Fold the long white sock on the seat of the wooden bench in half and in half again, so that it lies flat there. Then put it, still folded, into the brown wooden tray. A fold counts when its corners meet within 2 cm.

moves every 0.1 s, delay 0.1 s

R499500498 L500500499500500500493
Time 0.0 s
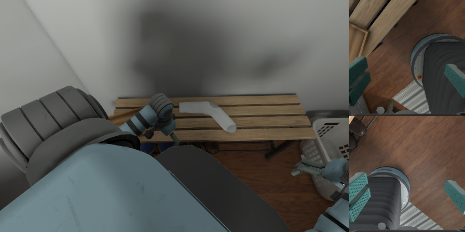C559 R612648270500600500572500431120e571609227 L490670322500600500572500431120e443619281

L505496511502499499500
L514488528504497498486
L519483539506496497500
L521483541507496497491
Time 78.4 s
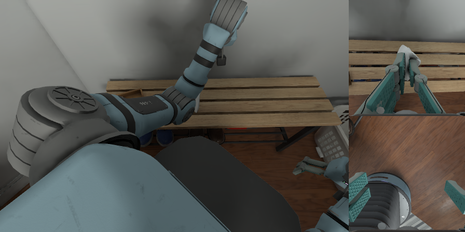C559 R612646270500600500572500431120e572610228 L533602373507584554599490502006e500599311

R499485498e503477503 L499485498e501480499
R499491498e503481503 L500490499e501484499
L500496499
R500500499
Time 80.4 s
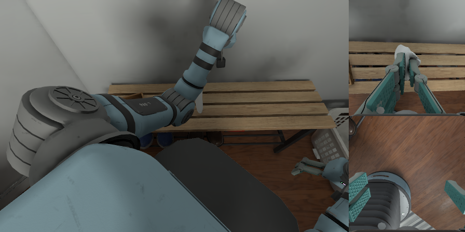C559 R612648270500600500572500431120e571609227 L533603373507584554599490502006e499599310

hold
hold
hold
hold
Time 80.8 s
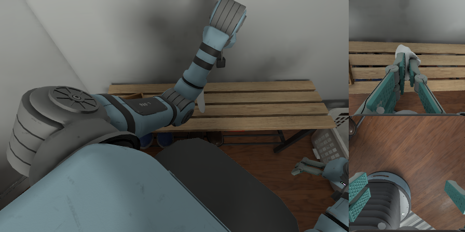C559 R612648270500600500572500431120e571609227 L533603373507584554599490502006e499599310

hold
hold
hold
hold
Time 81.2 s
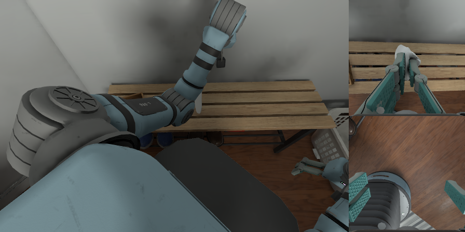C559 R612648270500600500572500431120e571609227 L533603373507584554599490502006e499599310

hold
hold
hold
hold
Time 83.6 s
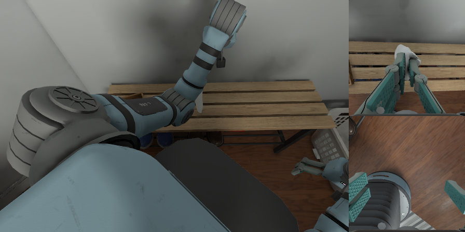C559 R612648270500600500572500431120e571609227 L533603373507584554599490502006e499599310

hold
hold
hold
hold
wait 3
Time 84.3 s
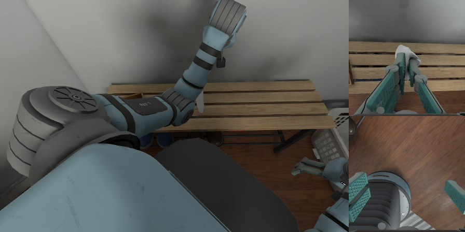C559 R612648270500600500572500431120e571609227 L533603373507584554599490502006e499599310

hold
hold
hold
hold
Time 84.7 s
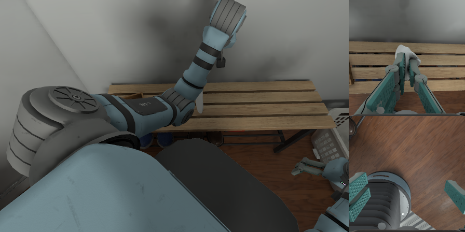C559 R612648270500600500572500431120e571609227 L533603373507584554599490502006e499599310

hold
L488513495499500502500
L476526492497500505500
L472530491496500505500
L472530491496500505500
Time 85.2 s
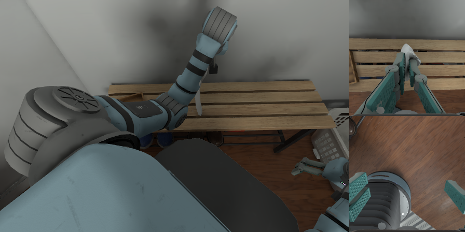C559 R612648270500600500573500431120e571609227 L527610371504585552600494502006e495603309

L471532491496500504500
L471532491496499503500
L469532491497499502500
L468532491
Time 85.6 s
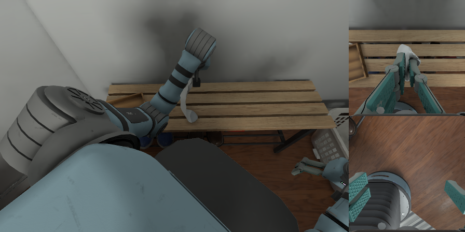C559 R612648270500600500572500431120e571609227 L515624367499588548600499503006e481610307

L468532491498500501500
L468532491
L469531492498500500500
L469531492498500500500
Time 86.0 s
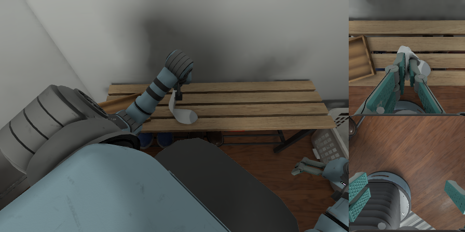C560 R612648270500600500572500431120e571609227 L501638364499589546600500503006e462615303

L470530492497500500500
L472528493497500500500
L475526494497500500500
L476526494496500500500
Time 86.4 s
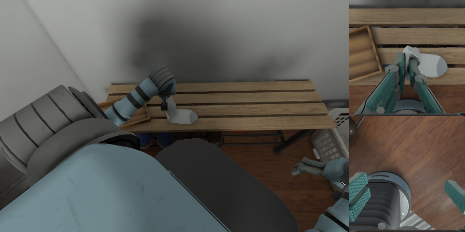C560 R612648270500600500573500431120e571609227 L489651361499591542600500503006e444614299

L477526495496500500500
L479524496497500500500
L486514497
hold
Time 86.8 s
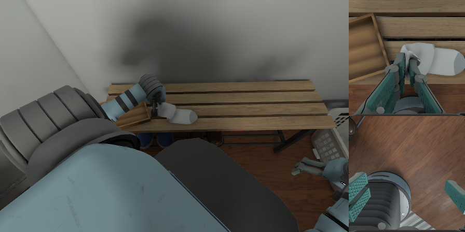C560 R612648270500600500573500431120e571609227 L480662360499593537600500503006e434610297

L499499498500500501500
hold
hold
hold
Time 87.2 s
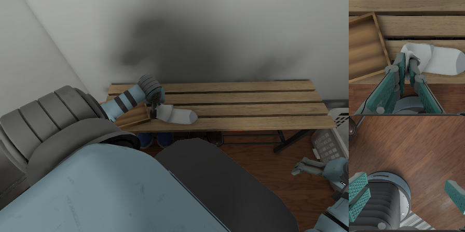C560 R612648270500600500573500431120e571609227 L479662359499593537600500503006e433610297

hold
L499500498500499500500
L498497489502494497500
L496494480505488494500
L495493477506486493500
L495495477506485494500
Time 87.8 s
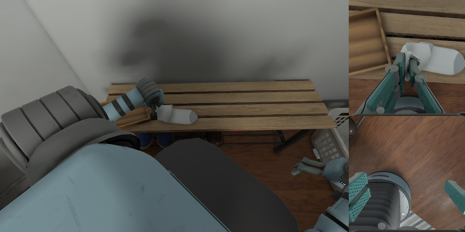C560 R612648270500600500573500431120e571609227 L479661355500591541599495512006e430610294

L494498479504487495500
L493504483501490496500
L491513488497494497500
L493518493494498499500
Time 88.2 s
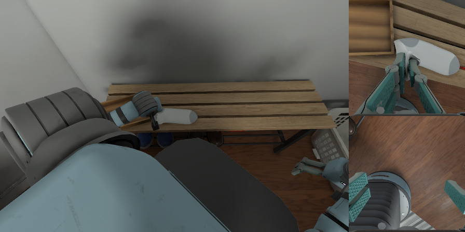C559 R612648270500600500572500431120e571609227 L477660346499589546595486529006e426611285

L509512499494502501500
L526502505494505503500
L532501508493506504500
L532505509492507505500
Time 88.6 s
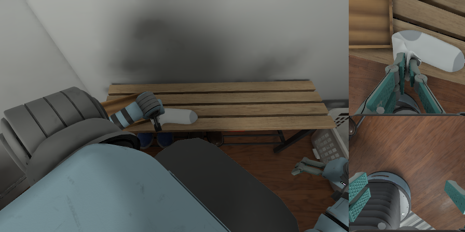C560 R612648270500600500572500431120e572609227 L481665346498593538595490529006e433614286

L528511510492507507500
L527515512491507509500
L525516512491507509500
L523515512491508508500
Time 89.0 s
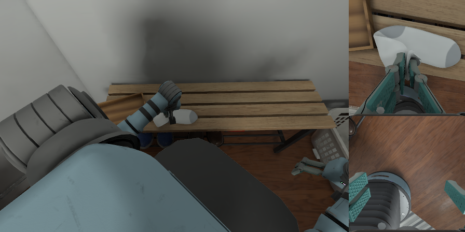C559 R612648270500600500573500431120e571609227 L494670352491596525598504519006e456619292

L521515511491509505500
L519516510491509503500
L516515510492509502500
L514513509493509501500
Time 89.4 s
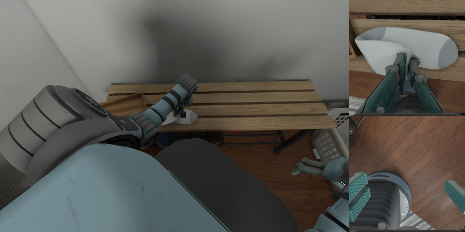C559 R612648270500600500572500431120e571609227 L503677357484598511599515505006e474615302

L507506504496506500500
L501500500
hold
hold
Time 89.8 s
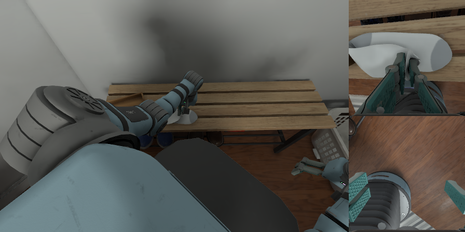C560 R612648270500600500573500431120e571609227 L508681360484599505599516495006e481610308

L498500498501500499500
hold
L501501499500500499500
L505503500498500497500
